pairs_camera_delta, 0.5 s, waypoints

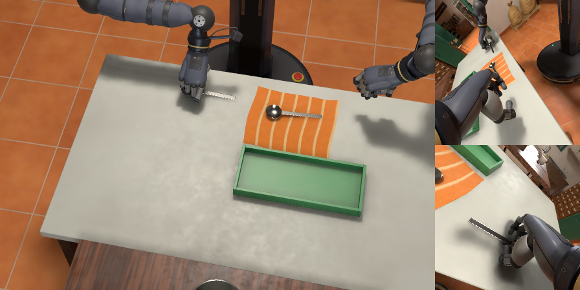R -48 -147 2018, 1 54 84, -20 82 -53, 16, tips 17 25 106, 17 69 108, 6 43 74, -10 40 66, -22 39 60. L 420 -140 1922, -2 53 84, 97 20 -11, 16, tips 17 -25 106, 17 -69 108, 6 -43 74, -10 -40 66, -22 -39 59. Base. Camera 1616, -1 -54 -84

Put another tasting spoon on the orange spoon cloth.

R: position x=+0 y=+5 z=+7 rotation rx=-0.1 ry=-0.1 rz=-0.2 grip=-1 thumb thumb_x=+0 thumb_y=+2 thumb_z=+0 index index_x=+0 index_y=-2 index_z=+0 middle middle_x=+0 middle_y=+0 middle_z=+0 little little_x=+0 little_y=+0 little_z=+0 | L: position x=+0 y=+0 z=+0 grip=-1 thumb thumb_x=+0 thumb_y=+0 thumb_z=+0 index index_x=-1 index_y=+0 index_z=+0 middle middle_x=+0 middle_y=+0 middle_z=+0 ring ring_x=+0 ring_y=+0 ring_z=+0 little little_x=+0 little_y=+0 little_z=+0 | base forward=+0 left=+0 turn_left=+0.0
